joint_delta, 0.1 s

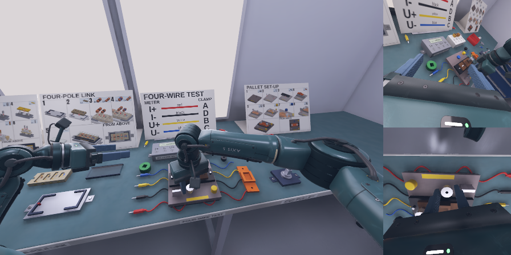R joints 85 3 -90 88 -95 90 -128, 406 71 44, 0 -1 -100, -55 84 0, 34. L joints -10 43 34 130 -94 69 -5, 415 311 165, 72 -56 -40, -48 -83 28, 110. Torso joints 247. Base. Camera 118 15 459, 85 14 -51, 17 -99 0

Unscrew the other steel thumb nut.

R504500503501504504500506 B500500500
